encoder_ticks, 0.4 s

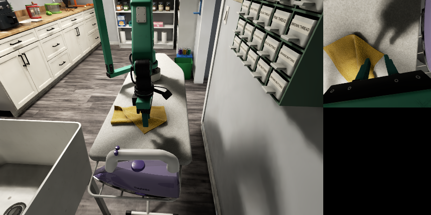R joints 38 37 94 49 97, 396 -308 937, 0 0 -100, 71 -70 0, 40. Camera 840 -619 1389, -61 53 -59, 66 75 0
2479,2464,3123,2605,3147,40

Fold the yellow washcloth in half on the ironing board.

2485,2489,3130,2571,3156,40
